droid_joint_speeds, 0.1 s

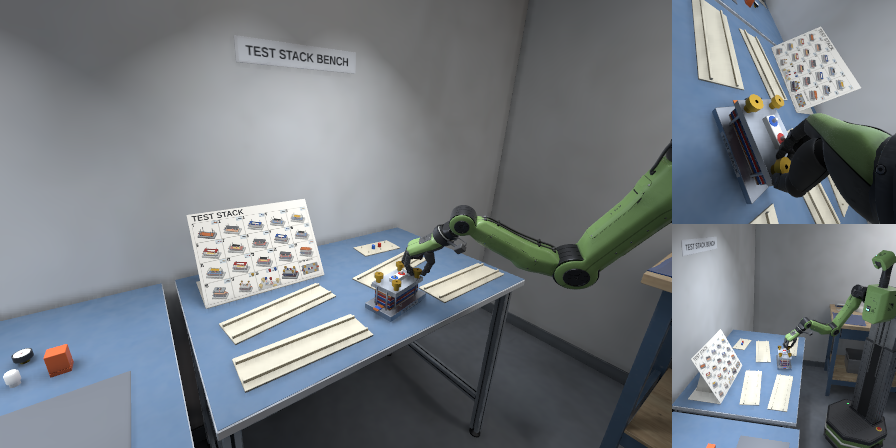R joints 19 13 95 -77 -7, 583 -282 110, 0 -27 -96, 100 2 0, 18, tips 16 30 124, 23 63 125, 6 64 125, -10 40 63. Torso joints 790. Base. Camera 539 613 559, 32 -89 -32, -94 -33 1

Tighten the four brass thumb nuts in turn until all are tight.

[0.03, 0.03, -0.02, -0.09, 0.57, 0.96, 0.005, 0.013, 0.002, -0.005, -0.011, -0.002, 0.002, -0.013, -0.005, 0.000, 0.000, 0.000, 0.000, 0.000, 0.000, 0.00]
